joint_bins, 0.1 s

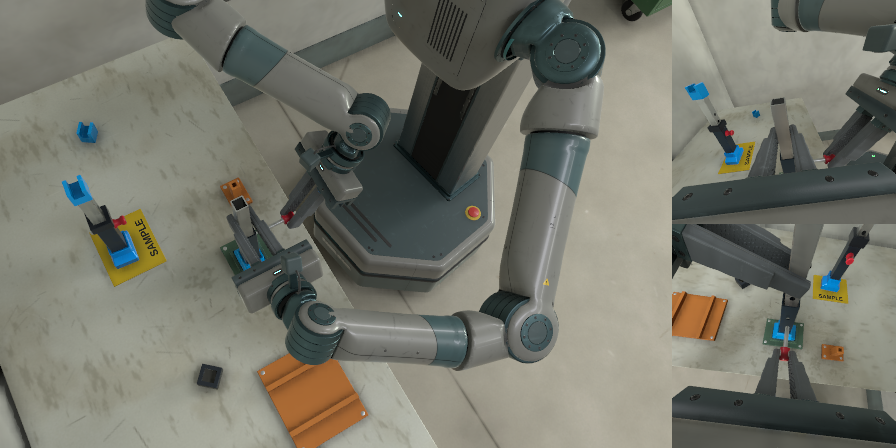R joints 97 -1 -101 115 -113 95 -52, 518 87 891, 49 -10 -86, -19 -98 0, 16. L joints 58 39 -50 91 125 -71 -62, 609 70 977, -17 -92 -34, -98 18 0, 22. Torso joints 630. Base. Camera 792 447 1914, -29 -27 -92, -76 65 6

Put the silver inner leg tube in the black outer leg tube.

128 128 128 127 128 128 127 0 128 128 128 128 128 128 128 0 128 128 128 128
